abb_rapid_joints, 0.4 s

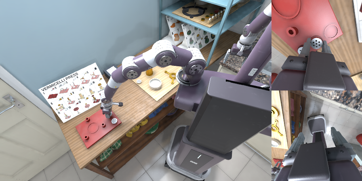R joints -24 21 21 112 0 26 24, 369 -49 244, 0 0 -100, 0 -100 0, 94. L joints 119 62 37 46 6 24 -17, -185 647 47, -6 19 -98, 95 30 0, 41. Torso joints 830. Base. Camera -508 167 948, 51 34 -79, 41 -90 -12
T_ROB_R: MoveAbsJ [-24.0,21.2,21.0,111.9,0.0,25.9,24.0], vmax, fine, tool0;
T_ROB_R: g_MoveTo 94.0;
T_ROB_L: MoveAbsJ [119.2,61.9,36.9,46.4,6.0,23.6,-17.0], vmax, fine, tool0;
T_ROB_L: g_MoveTo 40.6;
Set_torso [830.4];
Set_base [0.0,0.0,0.0];

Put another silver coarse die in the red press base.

T_ROB_L: MoveAbsJ [119.3,63.7,36.6,45.3,6.2,23.1,-17.3], vmax, fine, tool0;
T_ROB_L: g_MoveTo 29.6;
Set_base [0.1,0.0,0.0];
